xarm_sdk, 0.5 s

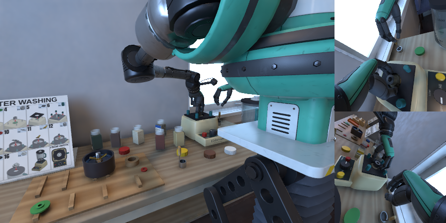R 539 -271 150, 12 24 -96, 42 87 26, 10, tips 15 35 124, 21 59 125, 4 60 125, -12 60 122, -27 62 109. L 522 -114 121, -1 1 -100, -69 73 1, 41, tips 15 -19 124, 24 -74 125, 6 -75 125, -10 -40 66, -21 -39 60. Base. Camera -214 372 343, 90 -36 -24, -38 -92 -3
right.set_servo_cartesian([539.3, -271.0, 150.2, 164.7, 0.1, 154.0])
right.set_gripper_position(85)
right.move_thumb(15.2, 34.7, 124.4)
right.move_index(20.8, 59.0, 125.3)
right.move_middle(3.8, 59.6, 125.3)
right.move_ring(-12.3, 59.8, 122.0)
right.move_little(-27.2, 61.6, 109.2)
left.set_servo_cartesian([522.0, -113.9, 121.2, 179.4, 0.2, -136.7])
left.set_gripper_position(359)
left.move_thumb(14.7, -18.8, 124.2)
left.move_index(23.8, -74.0, 125.1)
left.move_middle(5.9, -74.7, 125.5)
left.move_ring(-9.7, -40.1, 65.7)
left.move_little(-20.9, -39.1, 59.5)
base.move(0.0, 0.0, 0.0)

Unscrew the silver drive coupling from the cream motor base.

right.set_servo_cartesian([539.4, -270.9, 150.2, 164.7, 0.1, 154.0])
right.set_gripper_position(86)
right.move_thumb(15.1, 34.7, 124.5)
right.move_index(20.8, 59.1, 125.0)
right.move_middle(3.8, 59.4, 125.0)
right.move_ring(-12.4, 59.8, 122.1)
right.move_little(-27.3, 61.5, 109.2)
left.set_servo_cartesian([522.7, -114.1, 121.7, 179.6, 0.0, -170.8])
left.move_thumb(14.8, -18.9, 124.2)
left.move_index(23.8, -74.1, 125.1)
left.move_ring(-9.8, -40.1, 65.7)
left.move_little(-20.7, -39.1, 59.6)
